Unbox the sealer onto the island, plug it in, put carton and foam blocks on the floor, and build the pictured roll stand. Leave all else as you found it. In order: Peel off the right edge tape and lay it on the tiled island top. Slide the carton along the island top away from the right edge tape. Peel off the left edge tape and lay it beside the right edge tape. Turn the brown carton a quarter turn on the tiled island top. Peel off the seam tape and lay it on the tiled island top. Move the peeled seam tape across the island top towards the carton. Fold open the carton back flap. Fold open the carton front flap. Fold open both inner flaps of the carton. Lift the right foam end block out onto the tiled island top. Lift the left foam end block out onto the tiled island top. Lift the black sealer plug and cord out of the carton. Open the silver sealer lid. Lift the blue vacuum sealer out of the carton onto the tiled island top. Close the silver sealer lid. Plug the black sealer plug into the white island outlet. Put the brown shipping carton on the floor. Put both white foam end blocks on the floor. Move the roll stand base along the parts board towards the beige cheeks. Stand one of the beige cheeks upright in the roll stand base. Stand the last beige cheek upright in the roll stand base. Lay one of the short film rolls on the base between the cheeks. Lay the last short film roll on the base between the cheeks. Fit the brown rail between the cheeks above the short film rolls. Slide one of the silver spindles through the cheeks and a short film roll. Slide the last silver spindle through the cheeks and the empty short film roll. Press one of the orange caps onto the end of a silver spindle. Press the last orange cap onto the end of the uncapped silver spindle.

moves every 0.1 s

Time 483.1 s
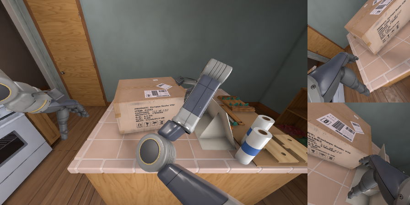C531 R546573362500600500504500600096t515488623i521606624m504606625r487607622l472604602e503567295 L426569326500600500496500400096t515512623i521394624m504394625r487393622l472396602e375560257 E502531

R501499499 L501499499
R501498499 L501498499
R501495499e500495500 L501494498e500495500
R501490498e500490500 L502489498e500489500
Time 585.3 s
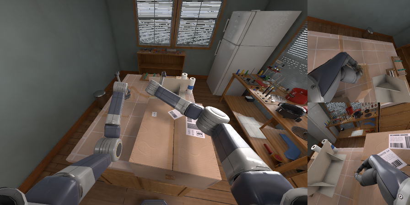C541 R522614401490564576592534483000t518543622i516557624m507545562r490543556l478542551e557581314 L452615415543550576585450485000t516459623i521450626m506451625r487453621l473451609e452610300 E500541

Rt500498500i499504500
Rt499490501i499507500m500500502r500499502l500499501
Rt498480502i499516501m500499505r500499504l500499504
Rt498478502i499516501m500497506r500498507l500499503
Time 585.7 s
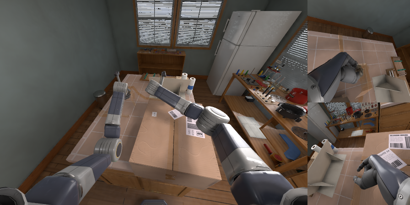C541 R522614401490564576593534483013t516529623i515570625m507544566r490542559l478541553e557580315 L452615415543549576585450485000t516459623i521450626m504451625r488453622l473451609e452610300 E500541

Rm500500505l501499505
Rt499492501m500500506r500500502l500500503
Rm500500505r500500502l500500503
Rr500500502
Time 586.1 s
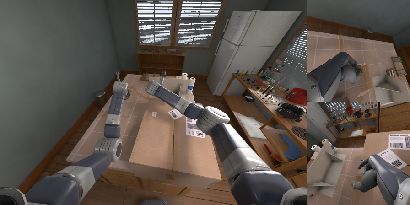C541 R522614401490564576593534483028t515517624i515576625m507543572r490541563l478540557e557580315 L452615415542550576585450485000t516459623i521450626m504451625r488453622l473451609e452610300 E500541

Rm500500502
Rr500500502l501500501
hold
hold
Rl500499501
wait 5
R501497496 Lm501508496r501504498
R503493491
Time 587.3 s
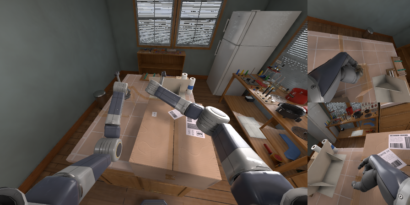C541 R522614401490564576593534483028t515517625i515576625m507543574r490541566l478539559e558580315 L452615415542550576585450485000t516459623i521450626m504451625r488453622l473451609e452610300 E500541

R506489485
R507485480
R510482477500500501500e519497498
R514480476500500502500
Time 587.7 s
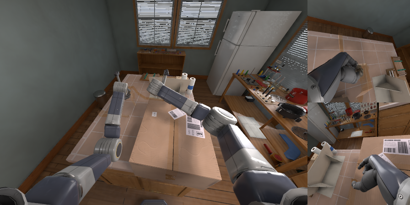C541 R525608393490564576592535484028t515517625i515576625m507543574r490541566l478539559e565580314 L452615414543550576585450485000t516459623i521450626m504451625r488453622l473451609e452610300 E500541

R520479475500500505500
R529477474501500508500
R537476473502500510500e542505484
R539476473502500511500e543505480
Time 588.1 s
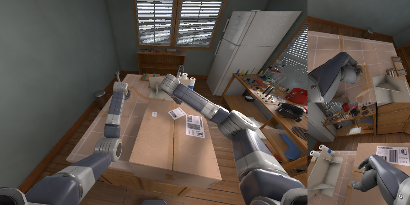C541 R535599383484562577589543484028t515517625i515576625m507543574r490541566l478539559e581582308 L453615415543550576585450485000t516459623i521450626m504451625r488453622l473451609e452610300 E500541

R539477474502500512500e538506478
R539477475502500512500e534508476
R538477475502500512500e530509475
R537477475502500511500e528508474
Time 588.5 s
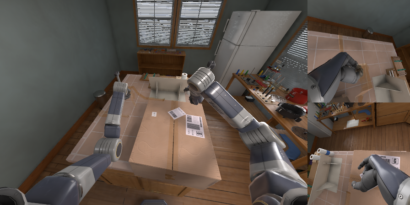C541 R554587371472554579578561486028t515517625i515576625m507543574r490541566l478539559e597586297 L452615415543550576585450485000t516459623i521450626m504451625r488453622l473451609e452610300 E500541

R533479477501500510500e523505477
R526483481501500508500
R517488487501500505500
hold
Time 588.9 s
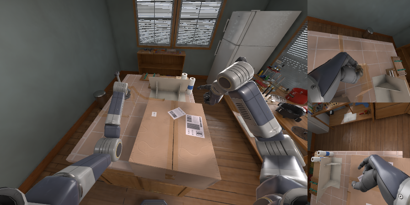C541 R566579363465548580570570488028t515517625i515576625m507543574r490541566l478539559e605588289 L452615415542550576585450485000t516459623i521450626m504451625r488453622l473451609e452610300 E500541

hold
R498500499
R499499499
hold
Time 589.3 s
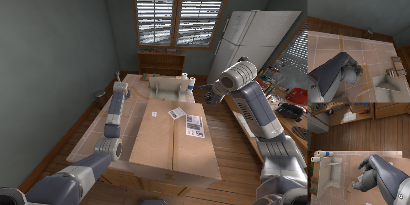C541 R566579362465549580570570487028t515517625i515576625m507543574r490541566l478539559e605588289 L452615415542550576585450485000t516459623i521450626m504451625r488453622l473451609e452610300 E500541

hold
hold
B499506494
B498517483
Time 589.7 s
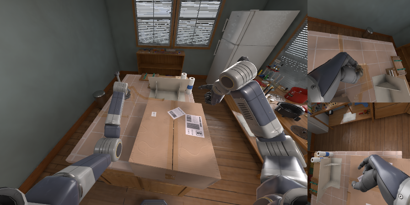C541 R566579362465548580570571487028t515517625i515576625m507543574r490541566l478539559e604588289 L452615415542550576585450485000t516459623i521450626m504451625r488453622l473451609e451610300 E500541

B497529471
B496539462
B495548454
B495555446
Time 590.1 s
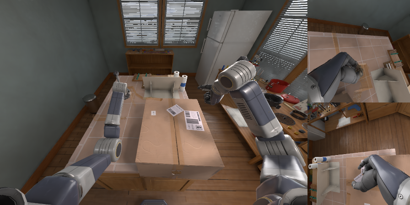C541 R565579362465548580570570488028t515517625i515576625m507543574r490541566l478539559e606587292 L451615415542550576585450485000t516459623i521450626m504451625r488453622l473451609e452610300 E500541

B495559441
B495561439
B495561439
B496559442
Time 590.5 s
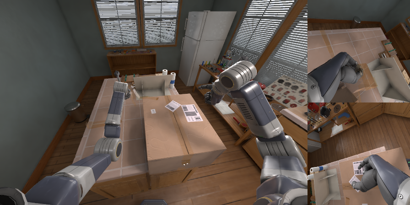C541 R566579363465548580570570488028t515517625i515576625m507543574r490541566l478539559e607588292 L452615415542549576585450485000t516459623i521450626m504451625r488453622l473451609e454610300 E500541

B496554447
B496547453
B496538461
B497529471
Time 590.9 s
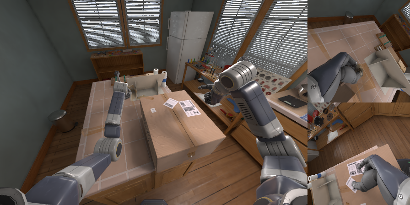C541 R567579363466549580570570488028t515517625i515576625m507543574r490541566l478539559e607588289 L453615415543549576585450485000t516459623i521450626m504451625r488453622l473451609e454610301 E500541

B498517483
B499506493
hold
hold
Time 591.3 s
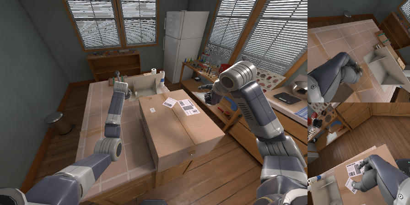C541 R566579363466549580570570487028t515517625i515576625m507543574r490541566l478539559e605588289 L452615415542550576585450485000t516459623i521450626m504451625r488453622l473451609e452610300 E500541

hold
Lt503461475i496530483m501509494r501505497
Lt504457470i496532480m501511493
Lt506454466i495535478m500514492r501506497
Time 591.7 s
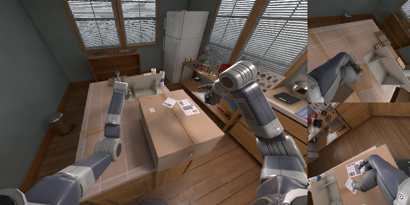C541 R566579363465549580570570488028t515517625i515576625m507543574r490541566l478539559e605588289 L452615415543550576585450485000t516459623i521450626m505452625r489454621l473451609e452610300 E500541

Lt504459473i496531482m499512493r500503498
Lt502465479i496527485m501507496
Lt502465480
L497499498m500508495
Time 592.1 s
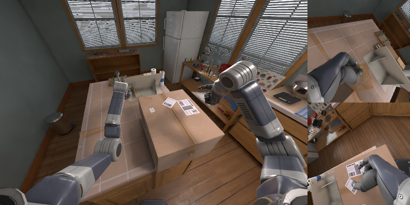C541 R566579363465549580570570487028t515517625i515576625m507543574r490541566l478539559e605588289 L452615415542550576585450485000t516459623i522450626m505451625r488453621l473451609e452610300 E500541

L488499495500498500500
L477498493500496500500
L467497490500494500500i496527485m501507496r501504498
L461497488500492500500
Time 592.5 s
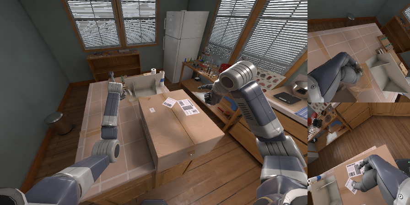C541 R566579362465549580570570487028t515517625i515576625m507543574r490541566l478539559e605588289 L441614412537550578586450491000t516459623i521450626m504451625r488453621l473451609e450611299 E500541

L459497488500492500500
L459497488500492500500
L459497488500492500500
L459497488500492500500
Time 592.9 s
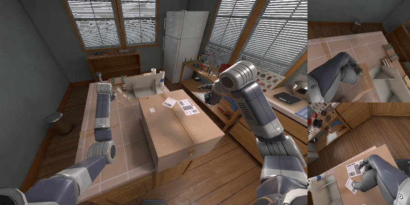C541 R566579363465549580570570488028t515517625i515576625m507543574r490541566l478539559e605588289 L425613408528550582587450501000t516459623i521450626m505451625r488453621l473451609e445613298 E500541

L459497488500492500500
L459497488501492500500
L459498488501491500500
L460500488500492500500
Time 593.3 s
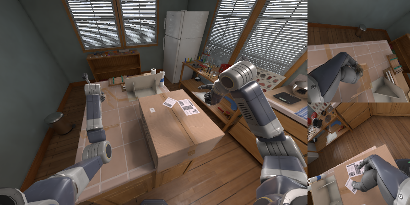C541 R566579363465549580570570487028t515517625i515576625m507543574r490541566l478539559e605588289 L404612403516549585586450513000t516459623i521450626m505451625r488453621l473451609e441613297 E500541

L462507489500493500500
L466516490500495500500
L474525491500497500500
L480531492e492509489
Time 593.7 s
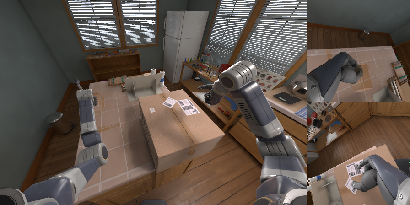C541 R566579363465549580570570487028t515517625i515576625m507543574r490541566l478539559e605588289 L390621399511549586585450518000t516459623i521450626m505451625r488453621l473451609e437615295 E500541

L484534493e493509489
L485535494e495508490
L486535494
L486534494
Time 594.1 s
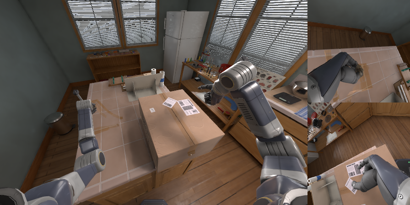C541 R566579363465549580570570487028t515517625i515576625m507543574r490541566l478539559e605588289 L383637397511549586585450518000t516459623i521450626m505451625r488453621l473451609e434619290 E500541

L486535494
L487535495
L491532496
L495528497t502463477i496529483m500509495
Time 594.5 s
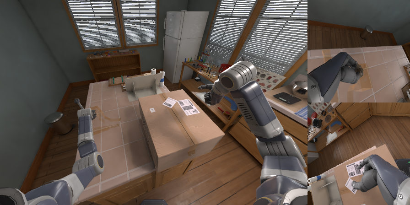C541 R566579363466549580570570487028t515517625i515576625m507543574r490541566l478539559e605588289 L379651396511549586585450518000t516459623i521450626m505451625r488453621l473451609e433621287 E500541

L498524497t502463478i496528484m500508495
L500521498t502465480i496528485m501506497
L501520499m502504498
L501520499m501505497
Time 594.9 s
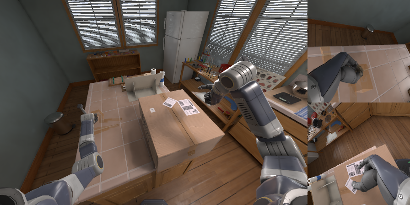C541 R566579363466549580570570487028t515517625i515576625m507543574r490541566l478539559e605588289 L378663396511549586585450518000t516460623i521450625m504451625r488453621l473451609e433621287 E500541

L502520499t502464479i496527485m501507496
L502520499
L502520499
L503522498
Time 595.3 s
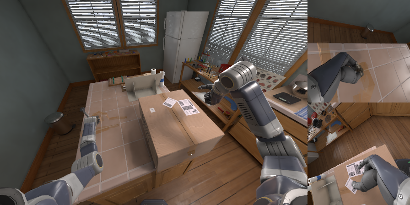C541 R566579363466548580570570488028t515517625i515576625m507543574r490541566l478539559e605588289 L378669397510548587585450517000t517460623i522450626m505453624r488456620l473451609e432620288 E500541

L504525497t504460475i496529484m500506497
L504527497t503456470i495532481m500505498r500501499
L502520497t496454466i496532480m500508495r500502499
L500511497t494459469i497524484m500506495r500499500l500497500
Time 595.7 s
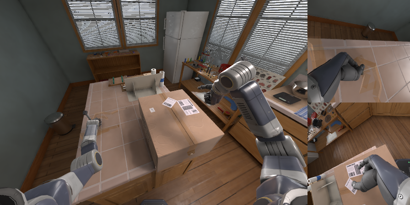C541 R566579363465549580570570487028t515517625i515576625m507543574r490541566l478539559e605588289 L379677396511549587584450518000t535444615i520459622m505461620r489458618l473451609e431619289 E500541

Lt489475483i497520487m500504498r500500501l499500500
Lt487481489i498516490m500498502r500499501l500501500
Lt486488494i499512493m500496503r500499501
Lt484494499i499508496m500494504
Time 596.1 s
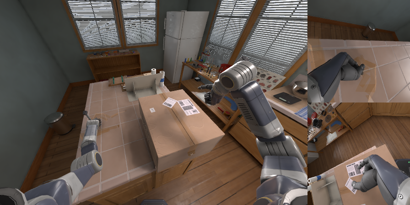C541 R566579362466549580570570488028t515517625i515576625m507543574r490541566l478539559e605588289 L380677396511549586585450518000t535443616i520459622m505462619r489457619l472451609e431620288 E500541

Lt483498501i500505497m500495503r499498501
Lt482503503i500503499m499495503r499498501
L499499500t481507504i499500500m499496502r499498501
L499499500t480509505i499498501m499496502
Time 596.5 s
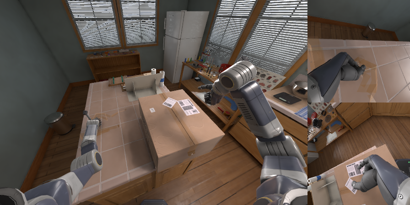C541 R566579363466549580570570487028t515517625i515576625m507543574r490541566l478539559e605588289 L380677396511550586585450518000t536446617i521458623m504456623r488455621l473451609e431619289 E500541

hold
hold
hold
hold
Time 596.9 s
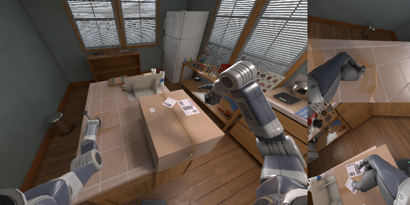C541 R566579363466549580570570487028t515517625i515576625m507543574r490541566l478539559e605588289 L379677396511549586585450518000t535449619i520458623m504453624r488454621l473451609e431619289 E500541

hold
L502495493t483508504i501496501m500498500r500497501l499497500
L504490486t482517505i501484504m500488501r499486502l497489501
L507486480t483528506i501473504m500481501r499478501l498480501
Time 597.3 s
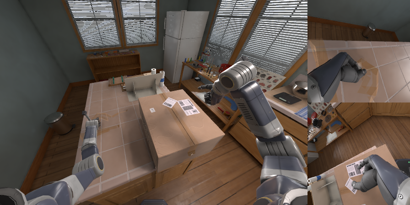C541 R566579363466549580570570487028t515517625i515576625m507543574r490541566l478539559e605588289 L381674392511550586585450518000t525463624i521449626m504446625r487445622l471444610e433622285 E500541

L509481477t485522502i501474502m500480500r500478501l500478500
L512472476t494515500i500479499m500484500r501488499l502485499
L515464477i500490498r501492499l502491499
L515459478t499502500
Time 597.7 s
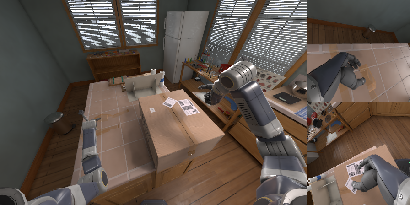C541 R566579363466549580570570487028t515517625i515576625m507543574r490541566l478539559e605588289 L385663383510550586585450519039t515481624i521425626m504427625r487428622l472425609e439630274 E500541

L516456479
L516454479e503505488
L516454479
L516455479
